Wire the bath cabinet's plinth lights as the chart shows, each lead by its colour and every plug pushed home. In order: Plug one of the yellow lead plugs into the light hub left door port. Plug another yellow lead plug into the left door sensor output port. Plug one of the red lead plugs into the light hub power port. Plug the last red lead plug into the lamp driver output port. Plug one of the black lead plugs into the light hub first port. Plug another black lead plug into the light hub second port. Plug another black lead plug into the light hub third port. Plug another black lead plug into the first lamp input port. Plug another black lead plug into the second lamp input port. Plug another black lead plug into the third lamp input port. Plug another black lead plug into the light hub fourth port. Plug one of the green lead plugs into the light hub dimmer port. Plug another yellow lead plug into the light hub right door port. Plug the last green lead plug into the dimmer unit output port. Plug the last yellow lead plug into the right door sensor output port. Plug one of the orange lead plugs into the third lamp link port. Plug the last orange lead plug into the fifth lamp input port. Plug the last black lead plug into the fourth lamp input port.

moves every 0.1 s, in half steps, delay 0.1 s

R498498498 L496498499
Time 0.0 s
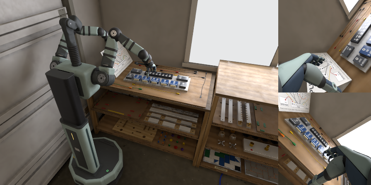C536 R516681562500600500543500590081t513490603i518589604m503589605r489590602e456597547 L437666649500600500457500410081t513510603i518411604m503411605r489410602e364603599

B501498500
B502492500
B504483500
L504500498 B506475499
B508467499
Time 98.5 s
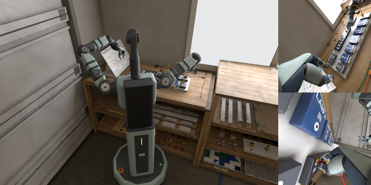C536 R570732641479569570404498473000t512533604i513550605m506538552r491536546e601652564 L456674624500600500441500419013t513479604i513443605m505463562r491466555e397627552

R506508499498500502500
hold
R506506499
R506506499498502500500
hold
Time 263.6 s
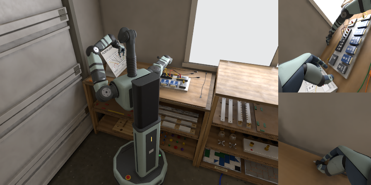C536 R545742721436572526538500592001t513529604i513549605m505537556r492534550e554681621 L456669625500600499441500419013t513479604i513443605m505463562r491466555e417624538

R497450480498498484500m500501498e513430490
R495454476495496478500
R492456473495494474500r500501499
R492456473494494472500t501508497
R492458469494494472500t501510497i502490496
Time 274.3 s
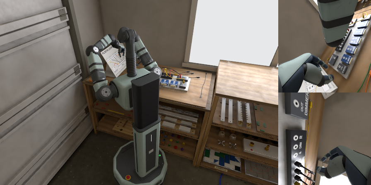C536 R526707658570571492511500599011t513522604i513556605m506537562r492534555e488621588 L456669625500600500441500419013t513479604i513443605m505463562r491466555e417623538

R503428510501512504500
R511428509501514504500
R517430508501514504500
R525430505502512504500
R532432498502512504500
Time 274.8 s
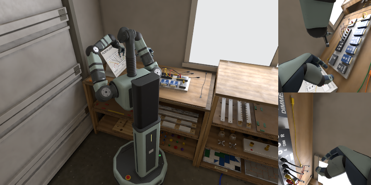C536 R527688661566573484523500597011t513522604i513556605m506537562r492534555e492616583 L456669625500600500441500419013t513479604i513443605m505463562r491466555e417623538

R539434493501514504500
R547434490501514504500
R549438490501512504500
R549442490500512502500
R541452491500510502500
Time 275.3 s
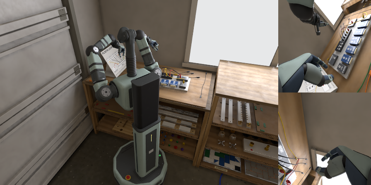C536 R538671659561576478534500594011t513522604i513556605m506537562r492534555e497612579 L456669625500600500441500419013t513479604i513443605m505463562r491466555e417623538

R531464490500506502500
R517480492502504502500
R505492495502502500500
hold
hold
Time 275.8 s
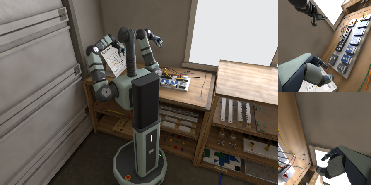C536 R545663658558577475540500592011t513522604i513556605m506537562r492534555e500610578 L456669625500600500441500419013t513479604i513443605m505463562r491466555e417624538

R499498496 B500500499
B501501493
B501502484
B502504474
B503505465
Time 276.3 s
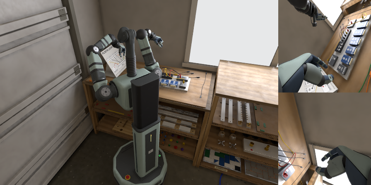C536 R549663656558577473542500591011t513522604i513556605m506537562r492534555e502610577 L459669626500600500438500421013t513479604i513443605m505463562r491466555e417624541

B504506456
B504507448
B505508442
B506509434
B506510429
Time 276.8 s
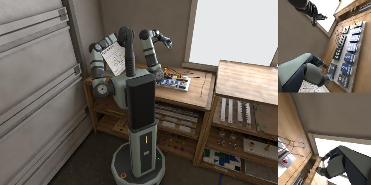C536 R568663645553577464556500583011t513522604i513556605m506537562r492534555e509610574 L475669629500600500426500432013t513479604i513443605m505463562r491466555e420624552

B506510424
B507510420
B507511419
B507511419
B507511417
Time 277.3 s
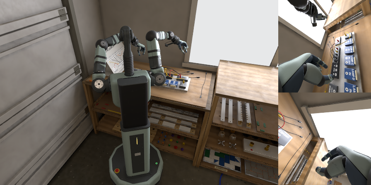C536 R597663617540577451577500563011t513522604i513556605m506537562r492534555e520610566 L503669628500600500410499456013t513479604i513443605m505463562r491466555e428623570

B508511418
B507511421
B506510425
B506509430
B506509435
